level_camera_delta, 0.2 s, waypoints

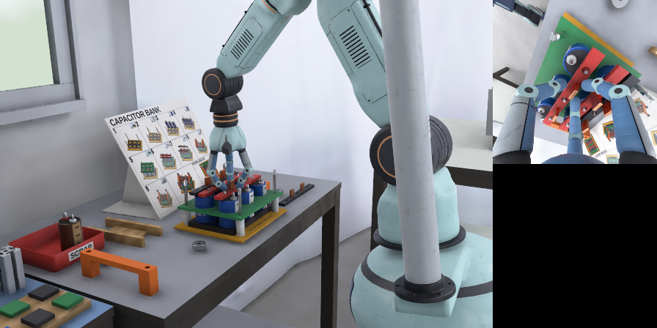R -47 377 1211, 4 100 4, -88 2 48, 27, tips 0 -23 146, 18 11 145, -19 11 146. Base. Camera 493, -1 26 97, 100 2 0

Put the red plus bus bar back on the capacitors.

R500500500500500500504t500500500i506502502m499500500
